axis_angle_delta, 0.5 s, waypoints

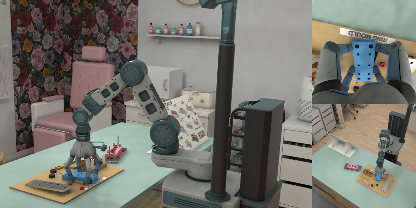R 547 161 880, 0 0 -100, 53 85 0, 80, tips 0 -50 157, 50 0 157, 0 50 157, -50 0 157. Base. Camera -502 1385 1522, 49 -85 -20, -86 -50 3

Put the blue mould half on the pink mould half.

position: 0.1 -0.6 2.7; rotation: -0.96 -0.19 -0.19 0.4; gripper: 6.4; thumb: 0.0 1.5 -0.4; index: -2.3 0.0 -0.6; middle: 0.0 -2.2 -0.5; ring: 2.3 0.0 -0.6
base: 0.0 0.0 0.0
